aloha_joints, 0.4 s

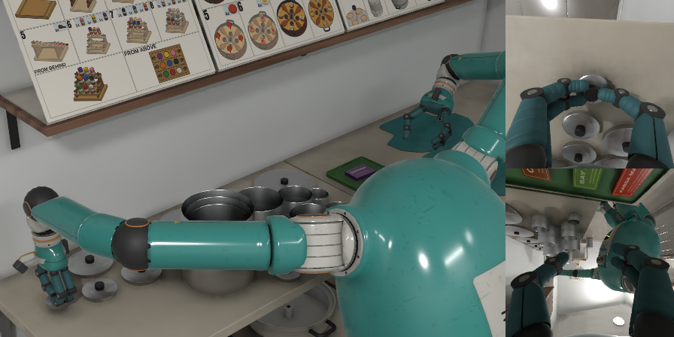R joints 45 121 -45 84 -10 100 -35, 343 -442 187, -21 79 -58, -97 -26 -1, 62, tips 0 -40 145, 12 39 147, -12 39 147. L joints 94 79 -72 57 -82 86 0, 573 517 21, -7 0 -100, 100 -1 -7, 12, tips 0 19 130, 12 -9 131, -12 -11 131. Torso joints 368. Base. Camera -751 1185 1110, 64 -60 -47, -68 -73 1
[1.649, 1.377, -1.252, 0.993, -1.439, 1.508, -0.006, 0.09, 0.000, 0.019, 0.130, 0.012, -0.009, 0.131, -0.012, -0.011, 0.131, 0.778, 2.114, -0.777, 1.468, -0.183, 1.750, -0.614, 0.50, 0.000, -0.040, 0.145, 0.012, 0.039, 0.147, -0.012, 0.039, 0.147, 0.368, 0.000, 0.000, 0.000]

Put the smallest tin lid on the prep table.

[1.649, 1.375, -1.252, 0.994, -1.439, 1.506, 0.005, 0.00, 0.000, 0.008, 0.126, 0.012, 0.000, 0.125, -0.012, 0.002, 0.122, 0.778, 2.113, -0.777, 1.468, -0.183, 1.750, -0.613, 0.49, 0.000, -0.041, 0.145, 0.012, 0.039, 0.147, -0.012, 0.040, 0.147, 0.368, 0.000, 0.000, 0.000]
